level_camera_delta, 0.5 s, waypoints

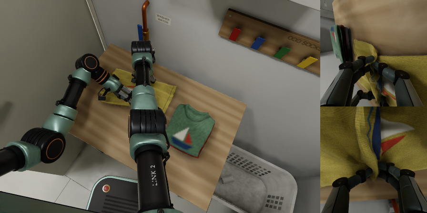R -60 791 484, -2 100 7, -89 -4 45, 8, tips 0 -11 140, 12 15 143, -12 15 143. L -114 765 362, 63 71 -31, -64 70 32, 0, tips 0 5 142, 12 -6 144, -12 -8 145. Base. Camera 1608, 2 91 40, 100 -2 0

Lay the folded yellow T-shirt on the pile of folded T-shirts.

R500501499500499501530t500482506i500512504m500512505 L500500500500500500500t500480488i500517492m500520489 B500500500
